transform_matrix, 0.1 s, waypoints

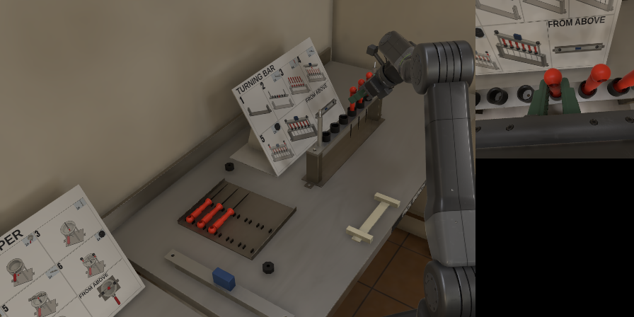R 786 -81 176, 54 46 -71, 65 -76 0, 16. Base. Camera -460 473 962, 80 -11 -59, -20 -98 -9
matrix: 0.540 0.647 0.538 0.786 0.459 -0.762 0.456 -0.081 0.705 0.001 -0.709 0.176; gripper: 0.016
base: 0.000 0.000 0.000

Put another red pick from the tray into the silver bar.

matrix: 0.543 0.647 0.535 0.786 0.463 -0.762 0.452 -0.081 0.700 0.002 -0.714 0.175; gripper: 0.025
